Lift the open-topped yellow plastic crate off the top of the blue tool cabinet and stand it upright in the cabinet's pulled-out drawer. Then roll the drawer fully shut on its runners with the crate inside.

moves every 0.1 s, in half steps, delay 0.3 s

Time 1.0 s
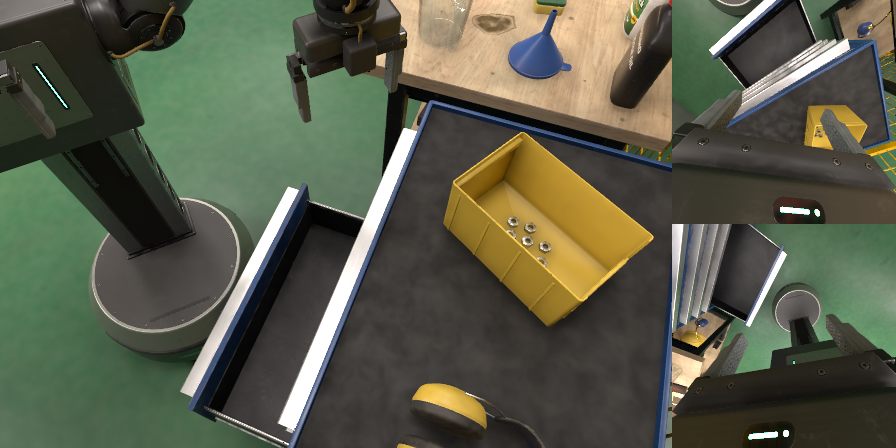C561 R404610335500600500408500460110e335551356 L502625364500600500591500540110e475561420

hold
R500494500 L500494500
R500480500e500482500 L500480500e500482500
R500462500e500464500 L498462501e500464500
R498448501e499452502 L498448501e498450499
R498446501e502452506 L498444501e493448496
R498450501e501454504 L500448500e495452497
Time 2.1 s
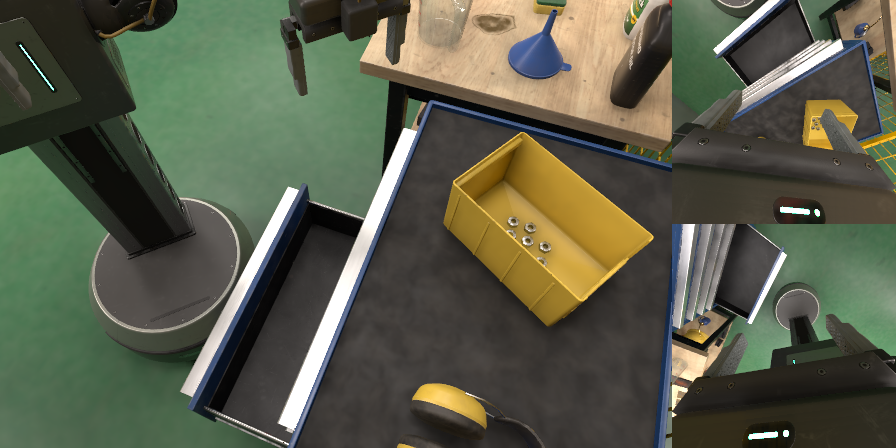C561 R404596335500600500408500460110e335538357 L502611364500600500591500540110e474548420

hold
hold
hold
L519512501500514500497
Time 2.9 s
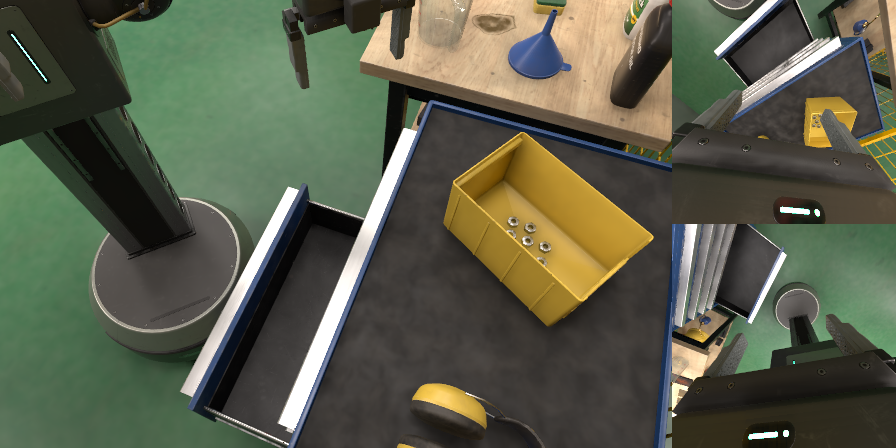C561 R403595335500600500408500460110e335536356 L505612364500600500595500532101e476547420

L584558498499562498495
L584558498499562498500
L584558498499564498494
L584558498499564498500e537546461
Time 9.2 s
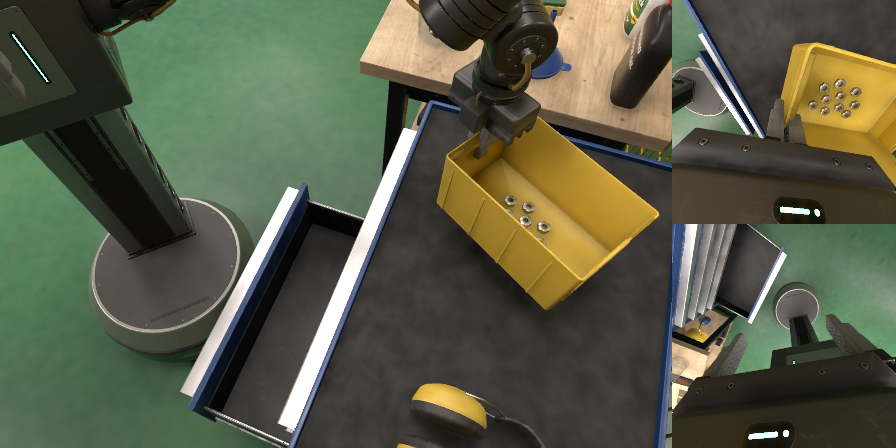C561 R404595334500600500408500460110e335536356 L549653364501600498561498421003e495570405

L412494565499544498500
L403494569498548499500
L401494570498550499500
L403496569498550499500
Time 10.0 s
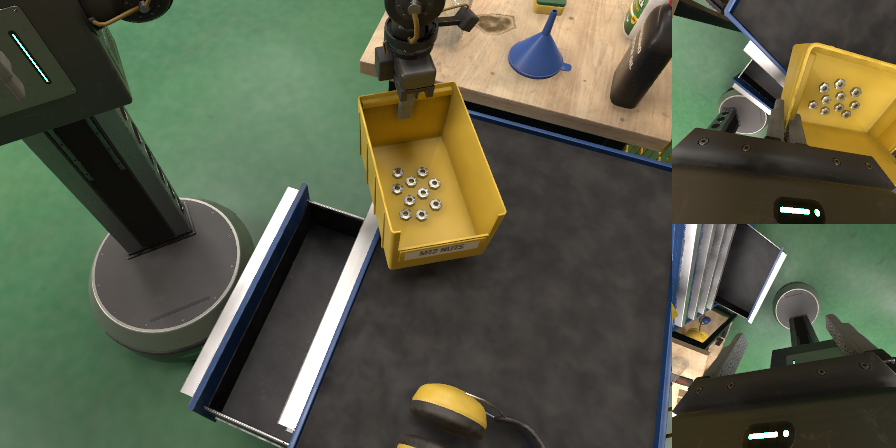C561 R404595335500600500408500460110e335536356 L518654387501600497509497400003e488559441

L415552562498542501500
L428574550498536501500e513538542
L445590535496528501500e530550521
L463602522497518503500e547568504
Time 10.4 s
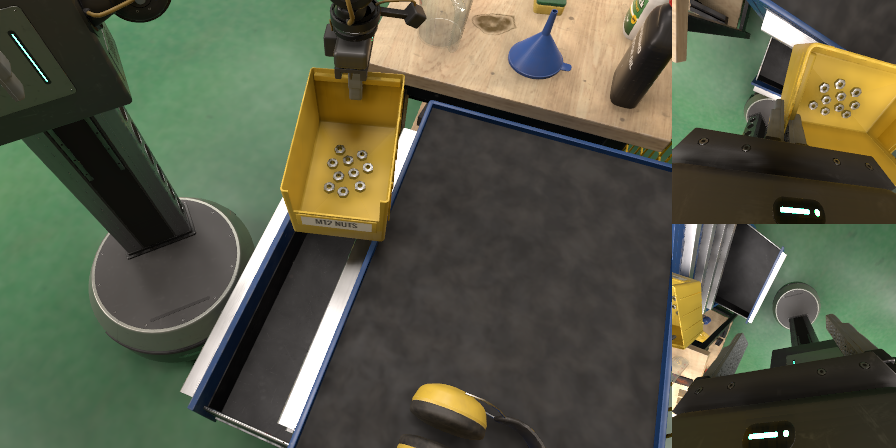C561 R404595335500600500408500460110e335536356 L500660400501600498478498402003e485562456

L474610513497512503500
L488612507
L495612503
L498614499
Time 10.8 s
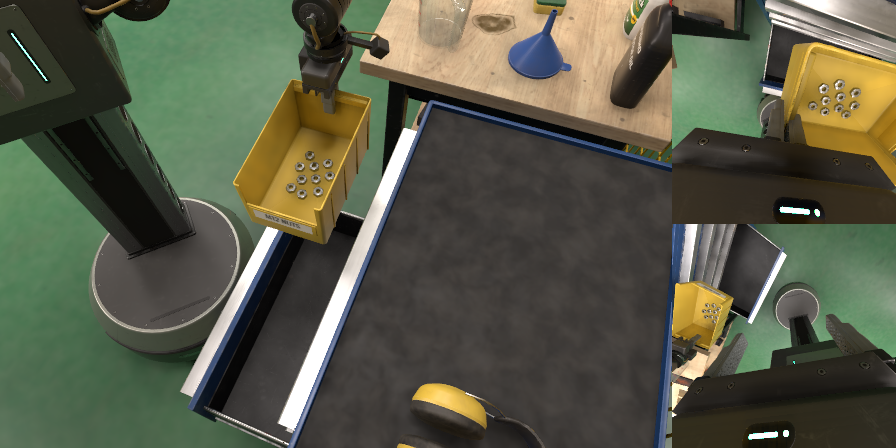C561 R404595334500600500408500460110e335536355 L492680405500600498464498407003e494574456

L498616499
L497614497e533628499
L497614497e521636509
Re500502500 L497614497e508650523
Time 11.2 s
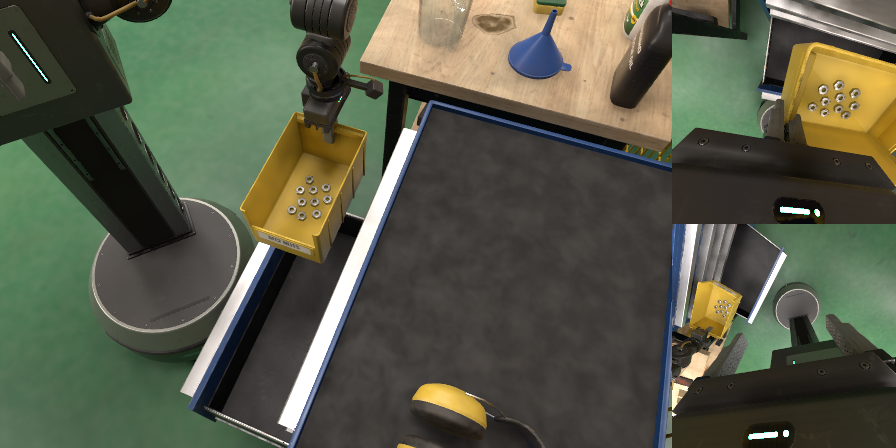C561 R404595335500600500408500460110e335536355 L492703406500600498463498407003e505596454

L497614495e489658530
L498614492e480644524
L499618498e470628520
L498618494e468614511
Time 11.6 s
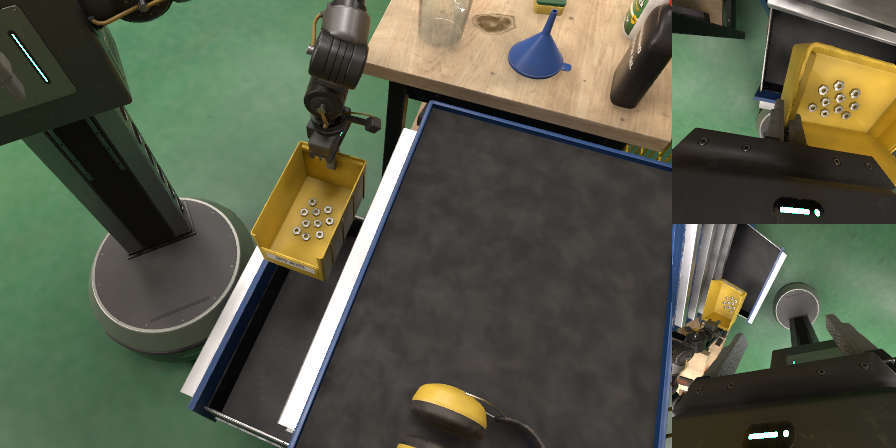C561 R404595335500600500408500460110e335536355 L492726406500600498463498407003e507627458

L498614494e466598503
L499614498e464588503
L501614498
L501614498
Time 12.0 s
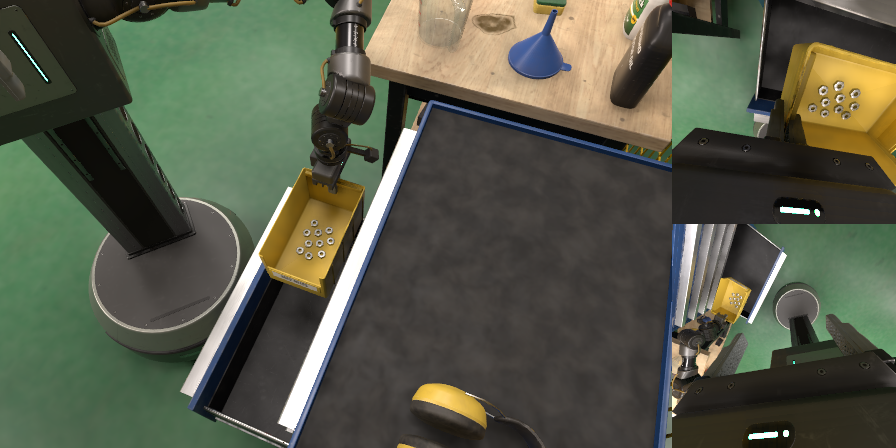C561 R404595335500600500408500460110e335536356 L491750406500600499463499407003e501653461

L501614498
L501612498
L501608498
L501602498
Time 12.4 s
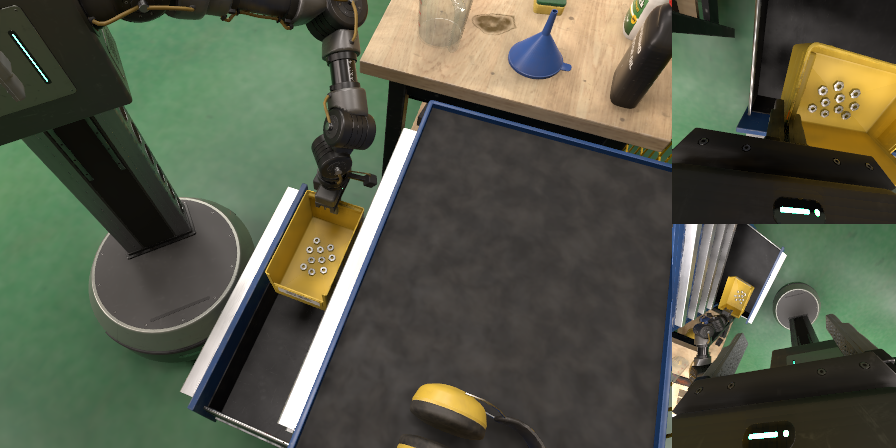C561 R404595335500600500408500460110e335536356 L491773406499600498463498407003e493670460

L503596497
L503590497
L503582497
L501572498
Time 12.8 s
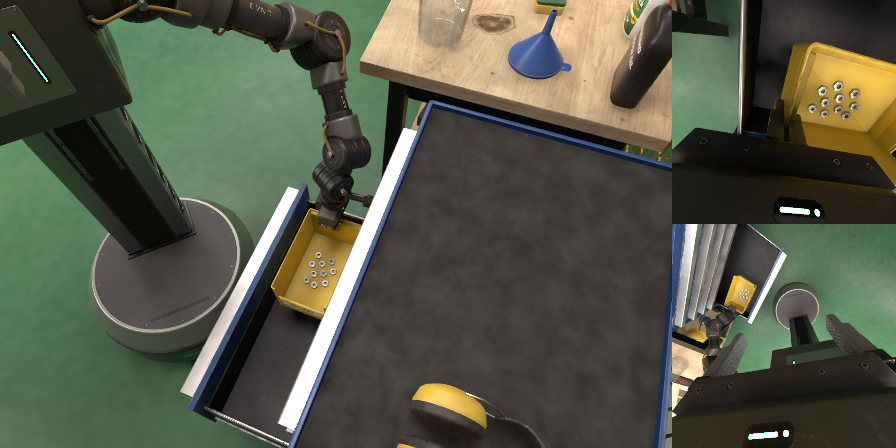C561 R404595335500600500408500460110e335536356 L491795406499600498463498407003e484684454

L501560498498500499500
L501546498
L501538498
L501520498
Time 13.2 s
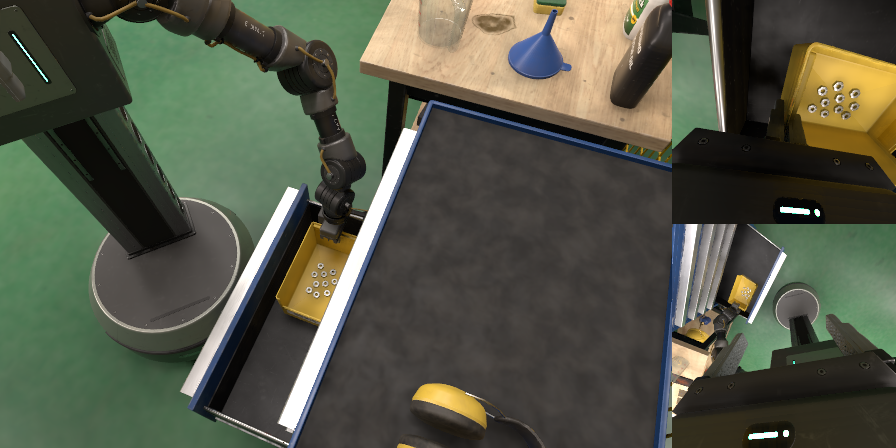C561 R404595335500600500408500460110e335536356 L491811406500600498463498407003e478693446

L500506500
hold
hold
L500504500502500499540
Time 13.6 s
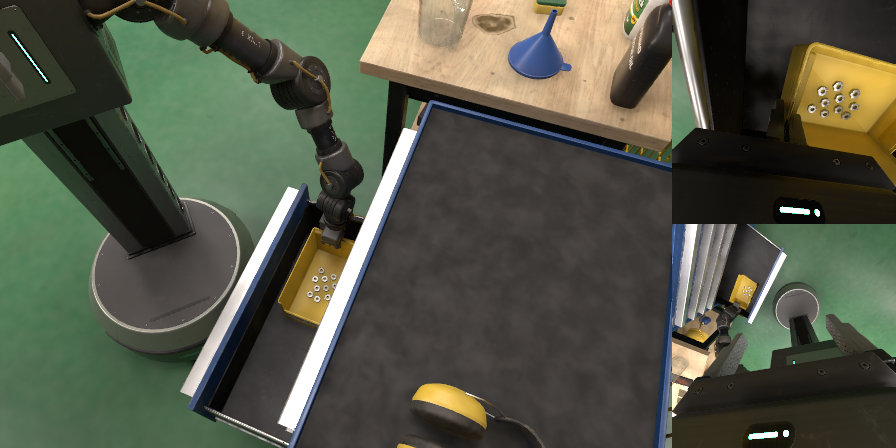C561 R404595335500600500408500460110e335536355 L492815406499600498463497407003e475696442

L500504500502500499540
L498504501502500499540
L500502500502500499531
hold
L501498502500500500500
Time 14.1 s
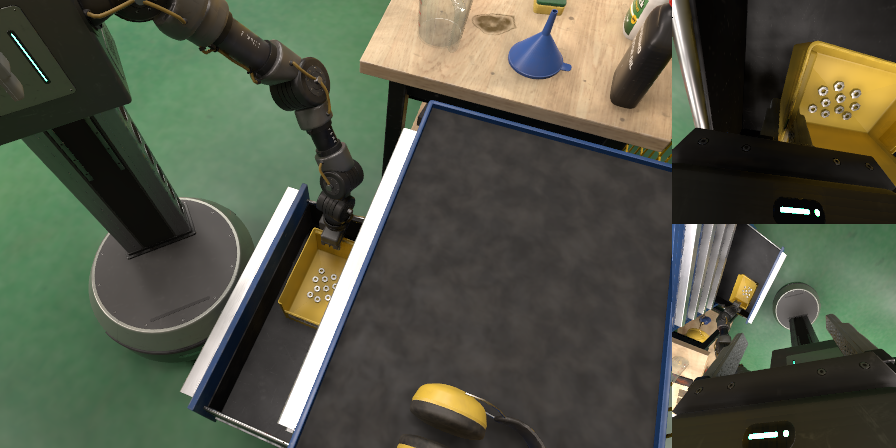C561 R404595335500600500408500460110e335536355 L491816406499600498463498407027e475696441

hold
hold
hold
hold
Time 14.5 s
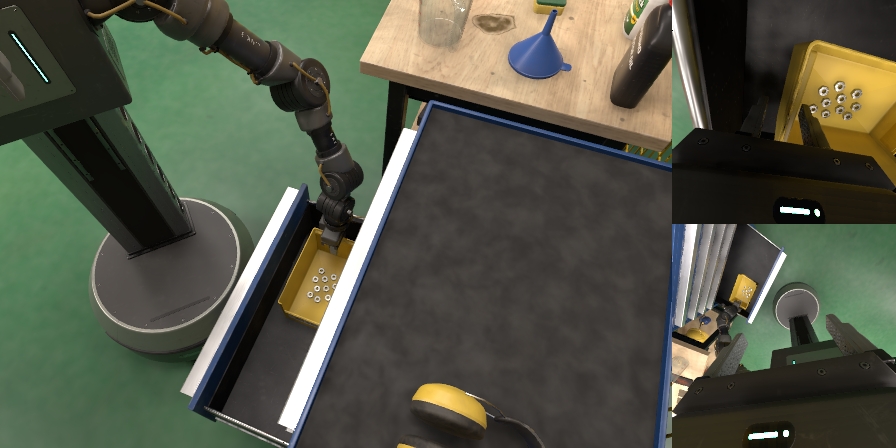C561 R404595335500600500408500460110e335536356 L492816406499600498463498407044e475696441

hold
L500472500
L500442500502500499500
L502416499
L500404500502500499494
L496394499
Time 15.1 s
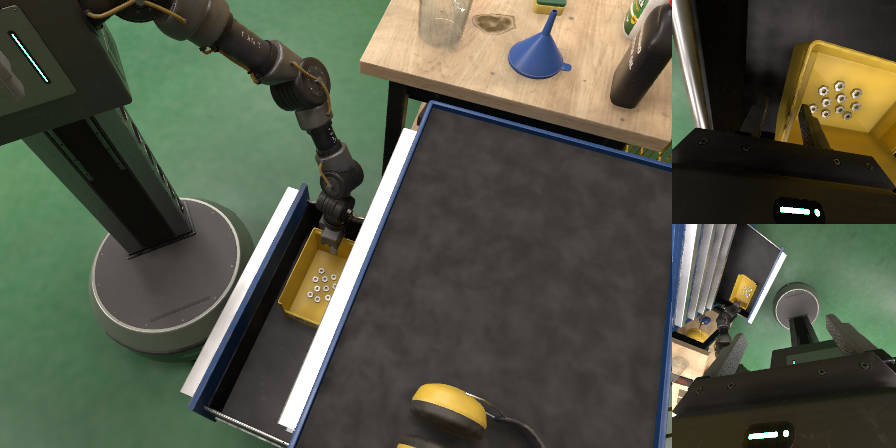C561 R404595334500600500408500460110e335536355 L492813406499600499463499407044e478693445

L491386496500500500487
L471388491e533446537
L447400487501500502493
L420426480
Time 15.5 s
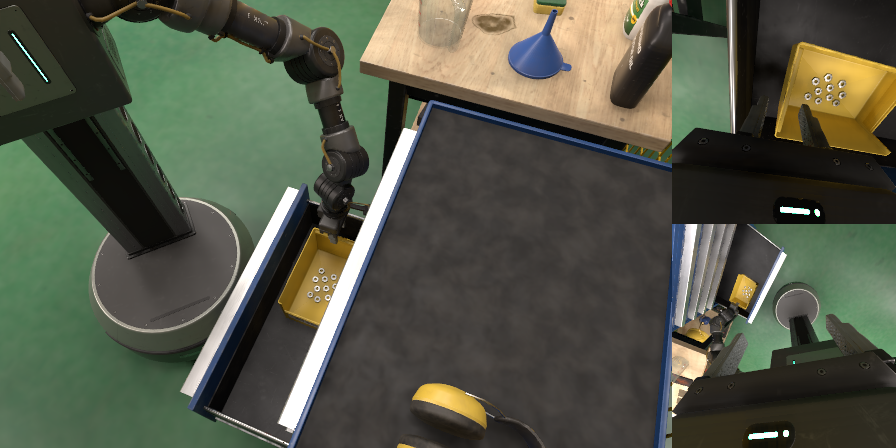C561 R404595335500600500408500460110e335536356 L491794406500600500463500407031e486681455

L402452474500500500494
L386478468
L382492467501500502494
L382500467
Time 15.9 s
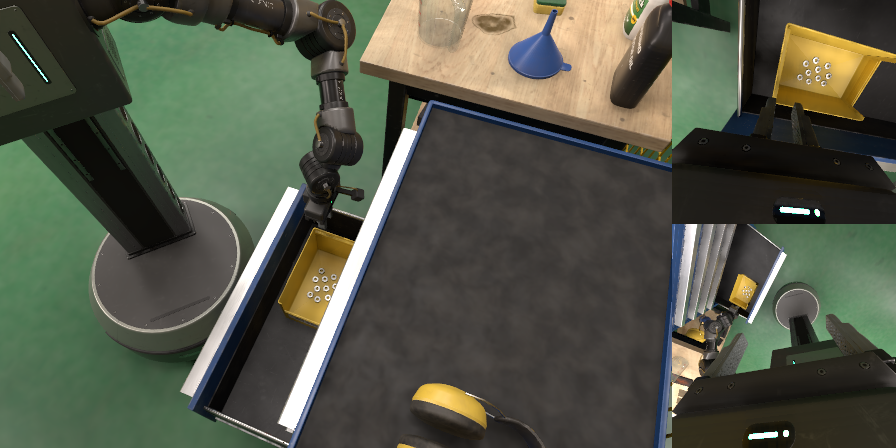C561 R404595335500600500408500460110e335536356 L480776403500600500463500407018e488677458

L382500469501500502496
L382500469e461556440
L382502467500500500495e473546420
L388512470e478538411
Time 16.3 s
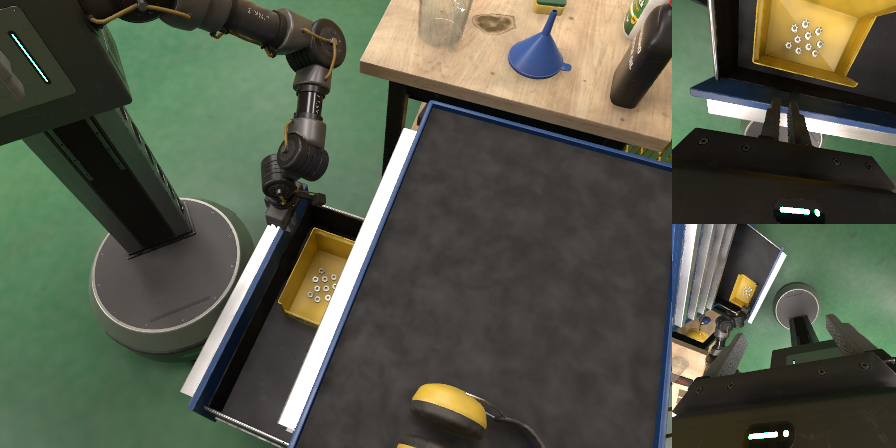C561 R404595335500600500408500460110e335536356 L457774397500600500463500407006e481689452

L400528473e475534420
L431556483e474526455
L470574489
L510566491
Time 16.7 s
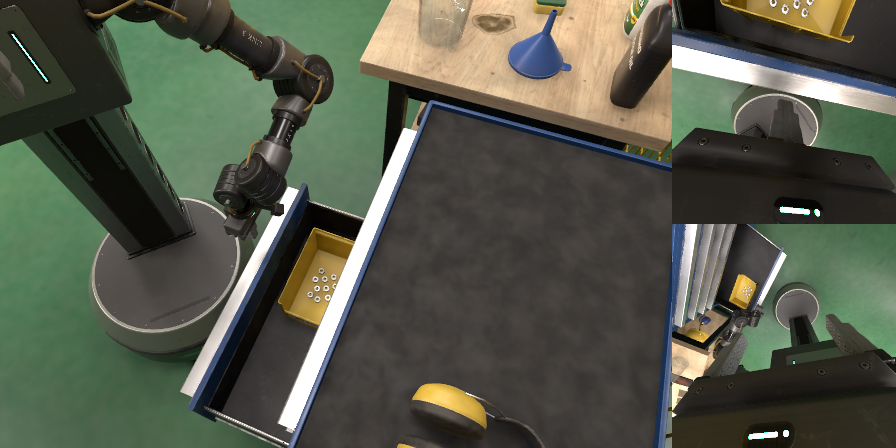C561 R404595335500600500408500460110e335536356 L435776391500600499463500407000e475697436

L532540487
L530518488
L515506494500500500500
L504500499
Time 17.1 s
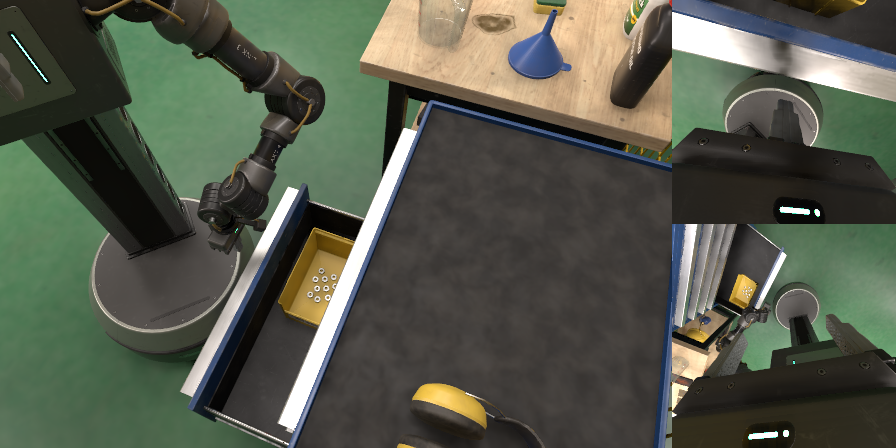C561 R404595335500600500408500460110e335536356 L430788389500600500463500407000e473699435

hold
hold
L521500492498500494500
L543502484495500489500
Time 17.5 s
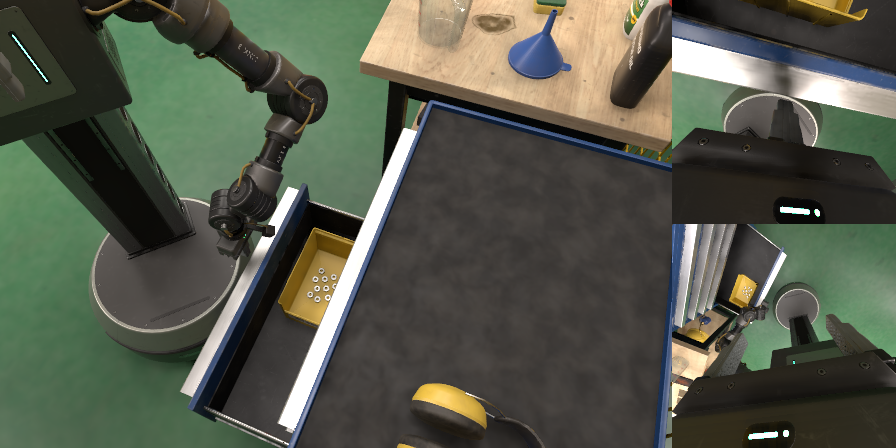C561 R404595334500600500408500460110e335536356 L433789387500600500463500407000e474698434

L566502474492500479500
L586504467488498472500
L597504462487500466500
L595504462487500466500
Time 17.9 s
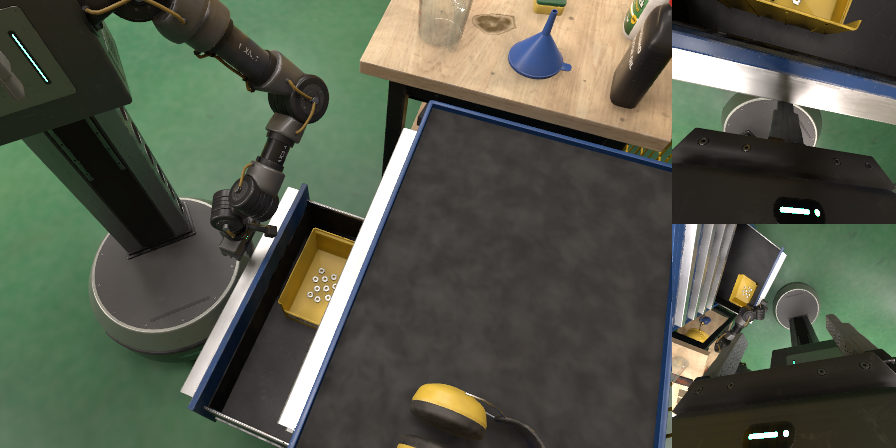C561 R403595335500600500408500460110e335536356 L437789386504600498463500407000e476697434

L594502463487500466500
L592502463487498466500
L592502463486500464500
L592502463487500466500
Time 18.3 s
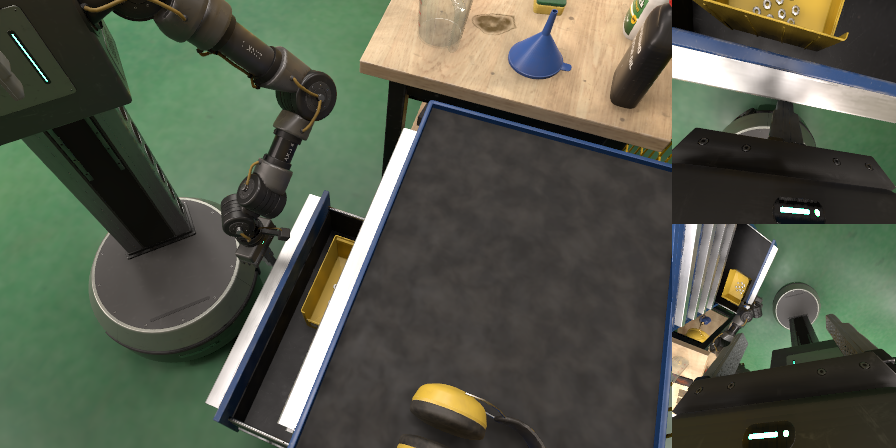C561 R404595335500600500408500460110e335536356 L455790379525596490463500407000e481693432

L592502463487500466500
L594502463487498466500
L592502463487500466500
L592500465487500466500
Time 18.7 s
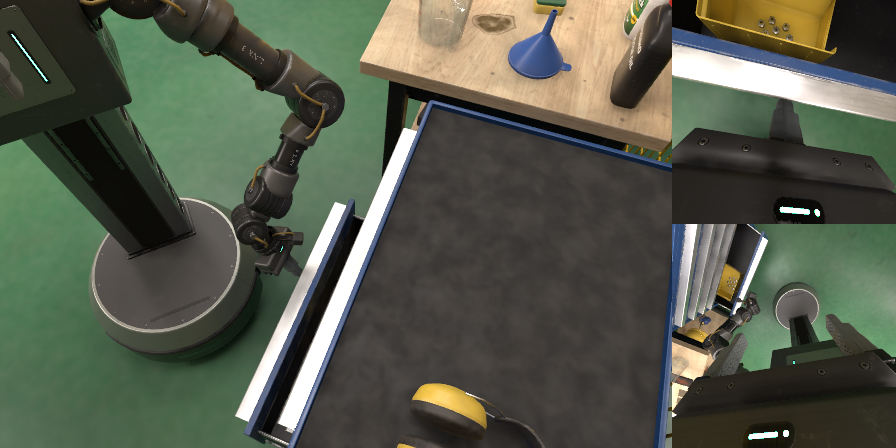C561 R403595335500600500408500460110e335536356 L472791372547586481463500407000e485689422

L590500466487500468500
L586500467488500472500
L571500471490500480500
L554498477
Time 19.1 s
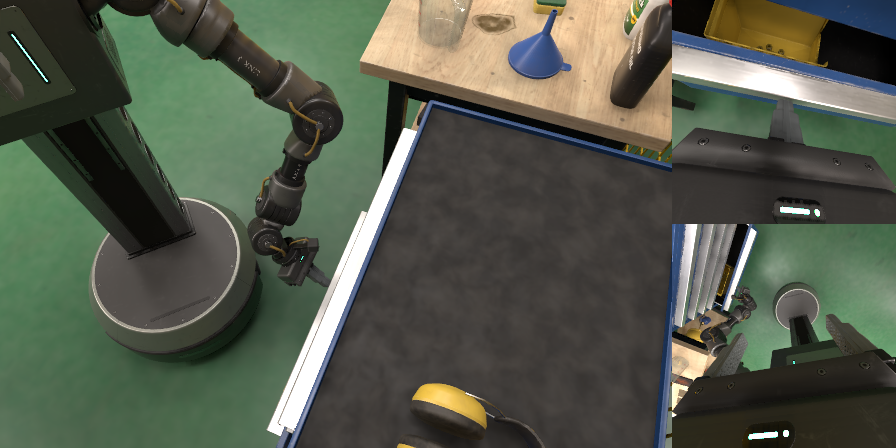C561 R404595335500600500408500460110e335536356 L491791365565571474463501407000e483689412

L539500483499500496500
L532500487
L519500493
hold
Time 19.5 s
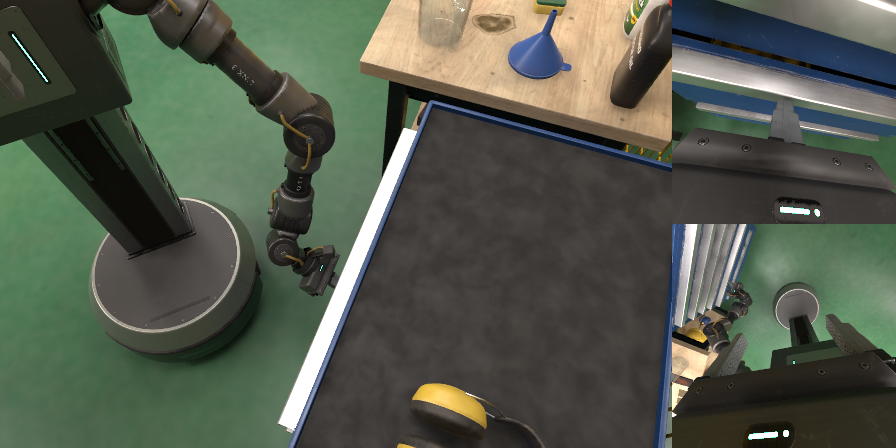C561 R404595335500600500408500460110e335536356 L504791359573562471463500407000e482690409

hold
hold
L491494505501500502500
L469486515502500506538
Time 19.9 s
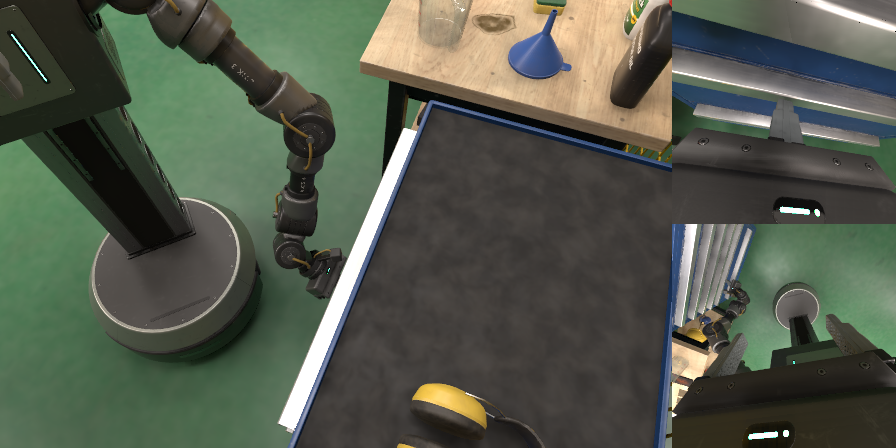C561 R403595335500600500408500460110e335536356 L506791358573562471463500407000e482690409

L438480525505500509500
L419474532506500513540
L414470533506500513540
L416470533506500513540
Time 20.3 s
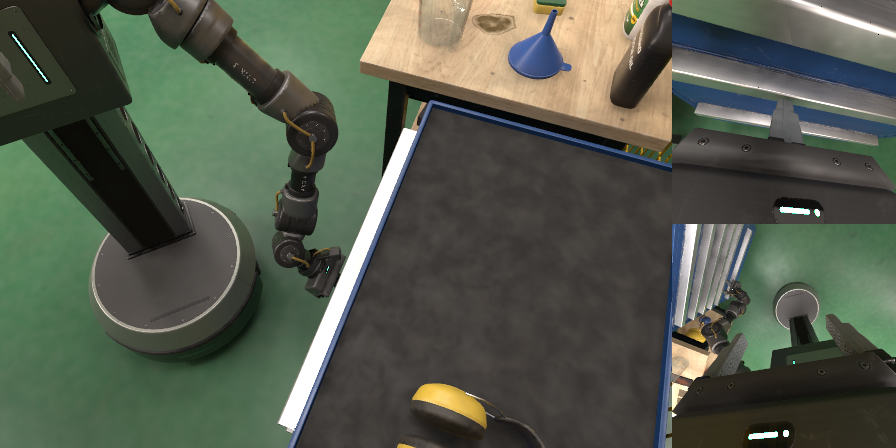C561 R404595334500600500408500460110e335536356 L503790360572564471463500407000e484688410

L429476527505500511540
L445482521502500508540
L468490513501500504540
L487498506501500502532
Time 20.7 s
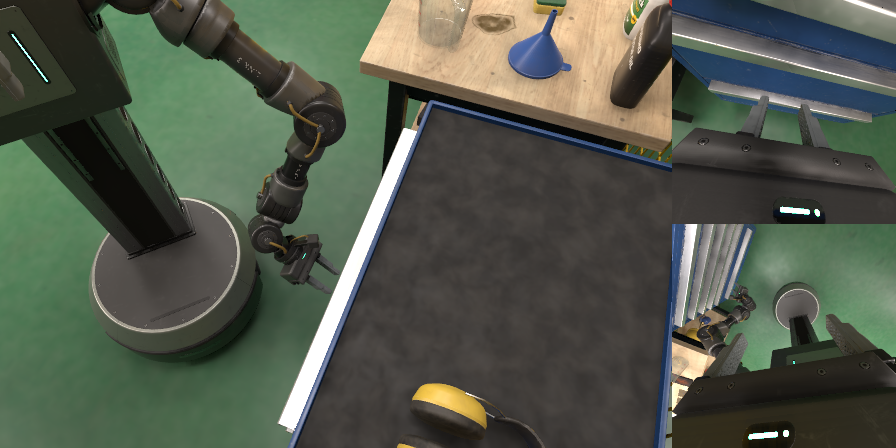C561 R404595335500600500408500460110e335536356 L487784366566571474463500407056e487685413

hold
hold
hold
hold
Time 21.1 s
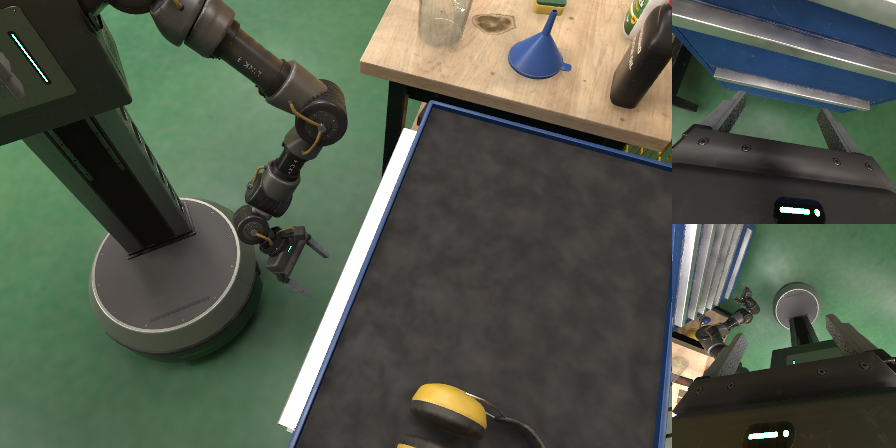C561 R404595335500600500408500460110e335536356 L481782368564573474463500407110e488685412

hold
hold
hold
hold
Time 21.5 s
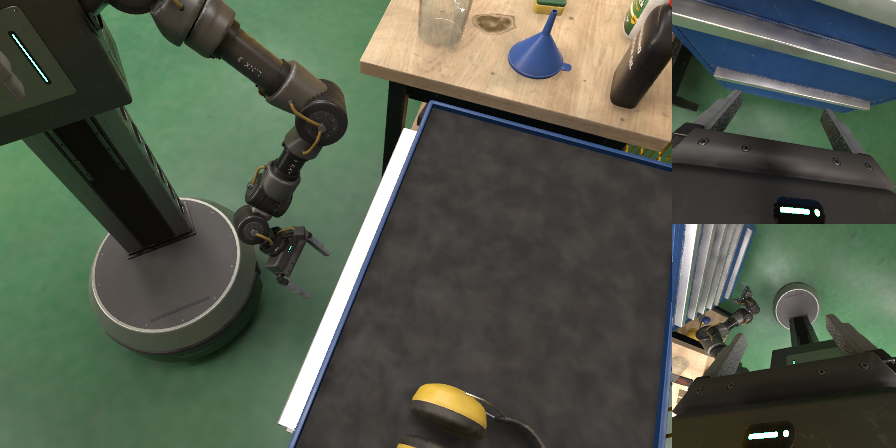C561 R404595335500600500408500460110e335536356 L481782368564573474463500407110e488685412

hold
hold
hold
hold
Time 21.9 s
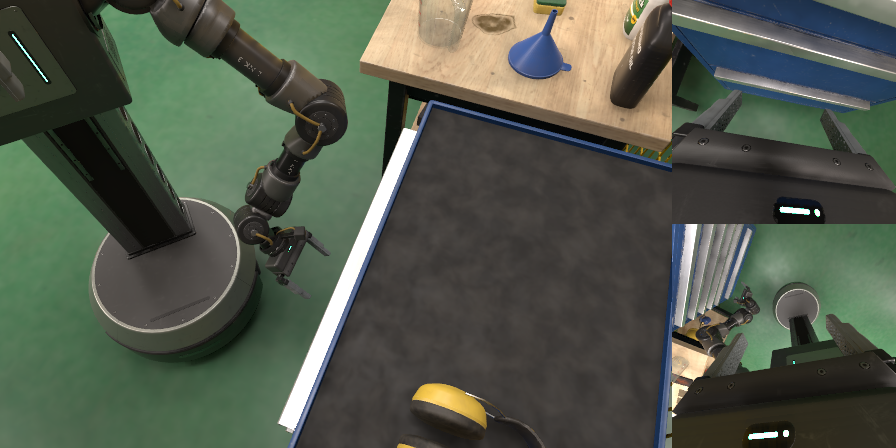C561 R404595335500600500408500460110e335536356 L481782368564573474463500407110e488685412

done
